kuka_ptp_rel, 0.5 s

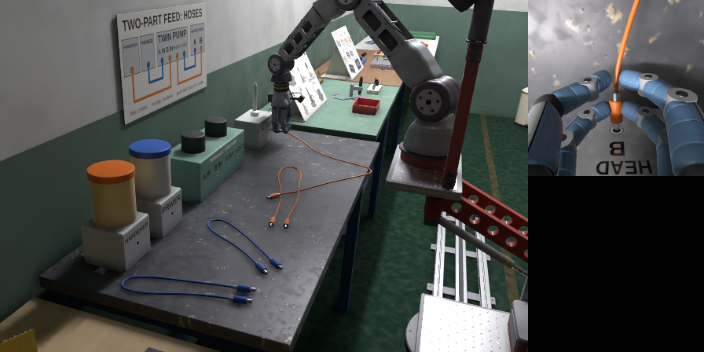R joints 19 43 97 -1 44 -108, 815 -192 60, -7 1 -100, 0 100 1, 7, tips 18 -11 146, 18 11 146, -18 12 147, -18 -13 147. Torso joints 430. Base. Camera 280 1584 654, 29 -87 -39, -94 -33 4

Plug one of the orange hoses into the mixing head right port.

PTP_REL {A1 -0.15, A2 0.46, A3 -1.12, A4 0.03, A5 0.66, A6 0.11}
GRIP(6.6)
SET_middle({middle_x 0.0, middle_y -1.0, middle_z -1.0})
SET_ring({ring_x 0.0, ring_y 1.1, ring_z -1.0})
